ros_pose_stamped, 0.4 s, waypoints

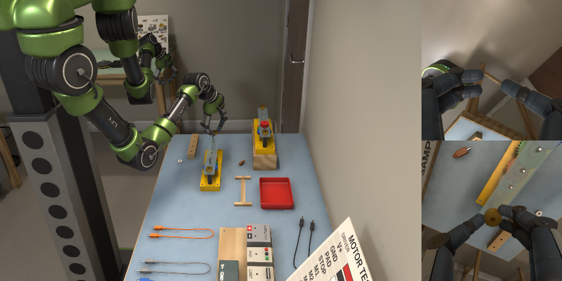R 383 266 136, -1 2 -100, -78 -62 0, 17, tips 0 -18 145, 12 17 146, -12 17 146. L 100 759 142, 0 0 -100, 85 53 0, 22, tips 0 20 130, 12 -19 130, -12 -19 131. Base. Camera 499 -1005 851, -9 85 -51, 100 7 -5
right_pose: {position: {x: 0.3833, y: 0.2657, z: 0.1358}, orientation: {x: -0.901, y: 0.434, z: 0.010, w: 0.006}}
right_gripper: {position: 0.0175}
right_thumb: {thumb_x: 0.0000, thumb_y: -0.0178, thumb_z: 0.1453}
right_index: {index_x: 0.0115, index_y: 0.0170, index_z: 0.1462}
right_middle: {middle_x: -0.0115, middle_y: 0.0165, middle_z: 0.1461}
left_pose: {position: {x: 0.1003, y: 0.7592, z: 0.1415}, orientation: {x: 0.486, y: 0.874, z: -0.001, w: 0.001}}
left_gripper: {position: 0.0219}
left_thumb: {thumb_x: 0.0000, thumb_y: 0.0202, thumb_z: 0.1296}
left_index: {index_x: 0.0115, index_y: -0.0186, index_z: 0.1302}
left_middle: {middle_x: -0.0115, middle_y: -0.0190, middle_z: 0.1306}
base: {forward: 0.0000, left: 0.0000, turn_left: 0.000}

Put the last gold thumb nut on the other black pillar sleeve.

right_pose: {position: {x: 0.3758, y: 0.2848, z: 0.1173}, orientation: {x: -0.912, y: 0.411, z: 0.011, w: 0.005}}
right_gripper: {position: 0.0028}
right_thumb: {thumb_x: 0.0000, thumb_y: -0.0123, thumb_z: 0.1437}
right_index: {index_x: 0.0115, index_y: 0.0126, index_z: 0.1451}
right_middle: {middle_x: -0.0115, middle_y: 0.0127, middle_z: 0.1454}
left_pose: {position: {x: 0.1004, y: 0.7590, z: 0.1417}, orientation: {x: 0.486, y: 0.874, z: -0.001, w: 0.001}}
left_gripper: {position: 0.0222}
left_thumb: {thumb_x: 0.0000, thumb_y: 0.0203, thumb_z: 0.1295}
left_index: {index_x: 0.0115, index_y: -0.0187, index_z: 0.1302}
left_middle: {middle_x: -0.0115, middle_y: -0.0191, middle_z: 0.1305}
